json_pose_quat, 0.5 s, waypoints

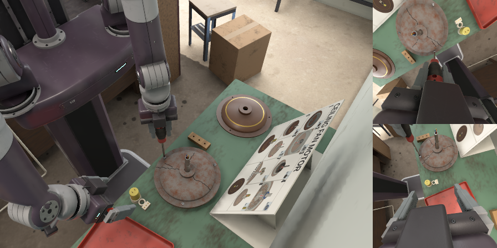R 369 -183 206, 4 58 -82, 100 -7 0, 94. L 325 30 207, 0 0 -100, -67 -74 0, 33. Base. Camera 676 -288 865, -38 47 -80, 78 63 0
{"right": {"position": [0.369, -0.183, 0.206], "rotation": [0.206, -0.697, -0.650, -0.221], "gripper": 0.094}, "left": {"position": [0.325, 0.030, 0.207], "rotation": [0.001, -0.934, 0.358, 0.002], "gripper": 0.033}, "base": [0.000, 0.000, 0.000]}

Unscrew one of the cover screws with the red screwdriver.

{"left": {"position": [0.320, 0.030, 0.208], "rotation": [0.000, -0.726, 0.688, -0.003], "gripper": 0.023}}
